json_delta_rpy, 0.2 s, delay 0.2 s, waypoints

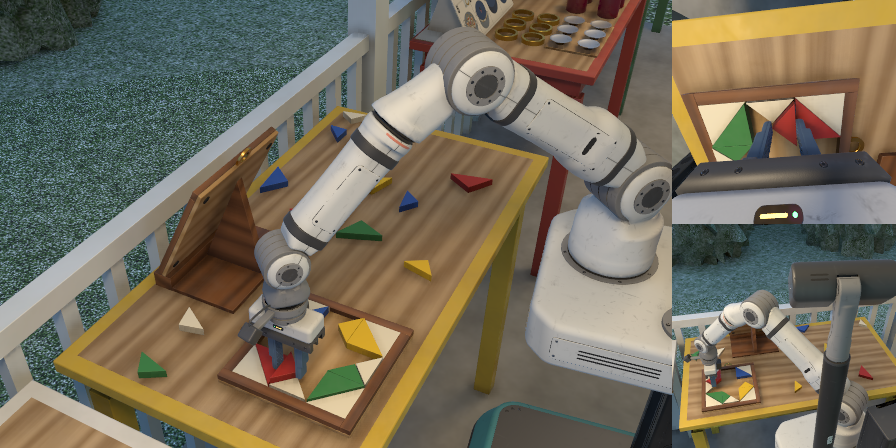R 518 379 43, 0 0 -100, 99 -13 0, 33. Base. Camera 142 1140 960, 29 -75 -60, -94 -35 -1

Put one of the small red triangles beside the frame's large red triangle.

{"arm": {"position": {"x": -0.7, "y": 1.9, "z": -4.0}, "rotation": {"roll": 0.0, "pitch": 0.3, "yaw": -0.5}, "grip": 0.27}, "base": {"forward": 0.4, "left": 0.0, "turn_left": 0.0}}
